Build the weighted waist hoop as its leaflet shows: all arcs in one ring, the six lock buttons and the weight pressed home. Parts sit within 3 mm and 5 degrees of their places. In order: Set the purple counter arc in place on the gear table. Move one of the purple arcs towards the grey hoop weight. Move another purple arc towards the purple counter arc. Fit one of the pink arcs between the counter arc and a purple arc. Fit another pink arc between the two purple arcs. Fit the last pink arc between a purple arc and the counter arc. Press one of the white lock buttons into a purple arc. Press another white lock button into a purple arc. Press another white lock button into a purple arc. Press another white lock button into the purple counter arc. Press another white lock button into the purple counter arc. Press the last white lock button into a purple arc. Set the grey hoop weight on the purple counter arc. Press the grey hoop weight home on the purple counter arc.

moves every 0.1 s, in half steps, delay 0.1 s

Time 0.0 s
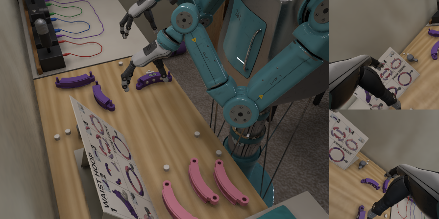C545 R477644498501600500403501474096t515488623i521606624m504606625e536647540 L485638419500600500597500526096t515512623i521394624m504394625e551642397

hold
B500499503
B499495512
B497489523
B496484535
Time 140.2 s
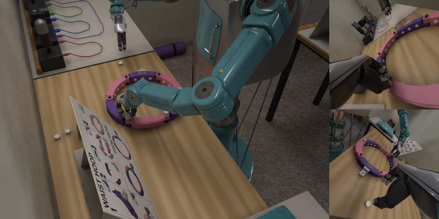C545 R451692554500600502510502400052t515513625i521580625m504581626e508652608 L464710457503600501571499430008t518466624i523446623m504440624e530634396

hold
hold
Lt502470486i498516492m500512496
hold
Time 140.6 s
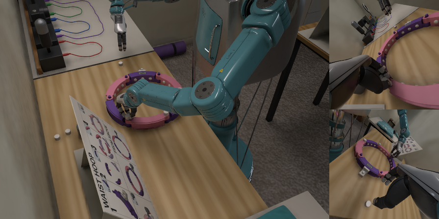C545 R451692554500600502510502400052t515513625i521580625m504581626e508652608 L464710457503600501571499430009t517466624i522445624m504440624e530634396

hold
Li496513494
L502514499t502472488i496510495m501511496
L502508499t502473489i497510496
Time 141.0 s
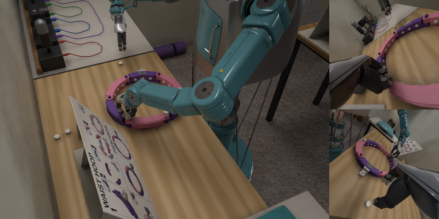C545 R451692554500600502510502400052t515513625i521580625m504581626e508652608 L464710457503600501571499429007t517466623i523448623m503440624e530634396

L502504499t501474489i499511495m502510496
L502500499t501475490
L502496499t500478491i498510495m501510496
L503496501m501511496
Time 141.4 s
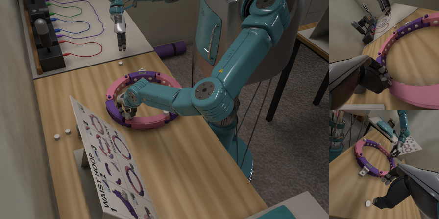C545 R451692554500600502510502400052t515513625i521580625m504581626e508652608 L465710457503600501571498430008t517465623i522447624m504438625e530634396

L501496502t501481493i498508497
Lt501486496i499505498m501511496
L500498500
Lt502486495
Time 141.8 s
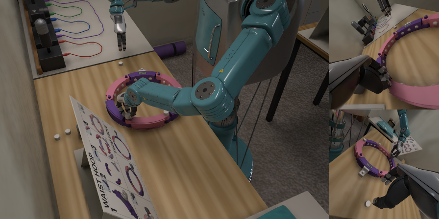C545 R451692554500600502510502400052t515513625i521580625m504581626e508652608 L465709457503600501571498430009t515466624i521446624m503438626e531633395

Lt502485495
hold
hold
L500504500
